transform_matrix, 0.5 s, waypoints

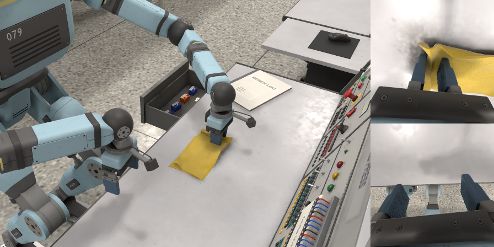R 591 -181 262, 0 0 -100, 14 -99 0, 92. L 695 196 174, 0 0 -100, -1 -100 0, 23. Camera 1088 -754 1021, -38 69 -61, 86 50 3
right matrix: 0.990 0.141 0.004 0.591 0.141 -0.990 0.003 -0.181 0.004 -0.002 -1.000 0.262; gripper: 0.092
left matrix: 1.000 -0.006 -0.001 0.695 -0.006 -1.000 -0.003 0.196 0.000 0.003 -1.000 0.174; gripper: 0.023

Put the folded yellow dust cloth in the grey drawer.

right matrix: 0.990 0.140 0.003 0.591 0.140 -0.990 0.003 -0.181 0.003 -0.002 -1.000 0.261
left matrix: 1.000 -0.006 0.002 0.695 -0.006 -1.000 0.002 0.182 0.002 -0.002 -1.000 0.169; gripper: 0.005
